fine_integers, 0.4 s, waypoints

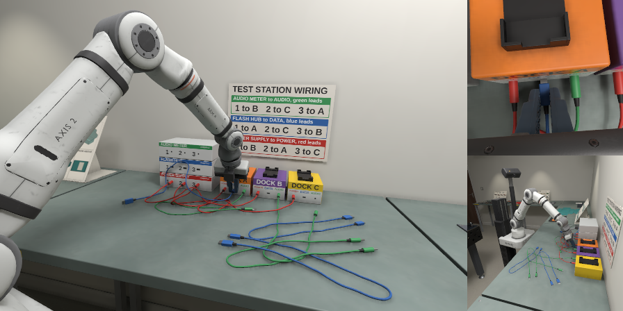R 719 -94 34, 44 9 -89, 18 -98 -1, 11. Base. Camera -42 -416 324, 90 39 -20, 40 -92 4
71911,-9370,3407,-29953,-2662,-7102,1073,0,0,0

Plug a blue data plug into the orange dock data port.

73009,-9192,3407,-29949,-2657,-7165,0,-13,0,0
